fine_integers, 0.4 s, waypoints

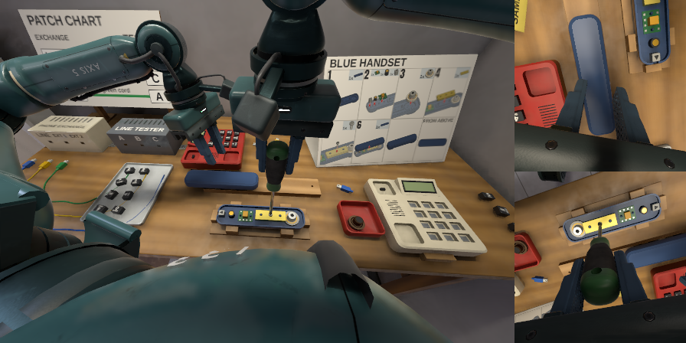R 292 67 203, 3 0 -100, -24 97 -1, 32. L 348 225 127, -2 -24 -97, -100 8 0, 30. Base. Head 21 48. Camera 103 28 396, 63 24 -74, 35 -94 0
29158,6702,20318,-3692,30910,-67,3150,34801,22459,12660,19958,-21740,2524,2988,0,0,0,3600,8361

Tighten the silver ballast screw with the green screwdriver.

29143,6671,20112,11499,28944,-236,16,34832,22469,12645,19955,-21741,2520,2988,-13,3,1,3598,8361
